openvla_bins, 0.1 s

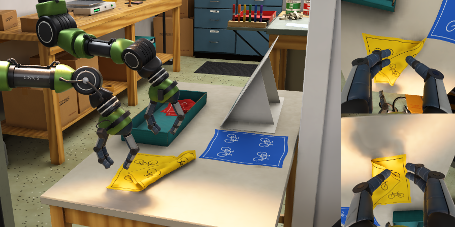R -143 132 1276, 0 94 34, -96 -9 26, 32, tips 0 -25 146, 12 24 146, -12 24 147. L -17 45 1420, 2 94 33, 97 7 -25, 32, tips 0 25 145, 12 -24 147, -12 -24 147. Base. Camera 621, -1 -94 -34

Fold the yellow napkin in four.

128 128 128 128 128 128 64 128 128 128 128 128 128 128 128 128 116 131 133 128 126 127 65 128 128 128 128 128 128 128 128 128 128 128 128
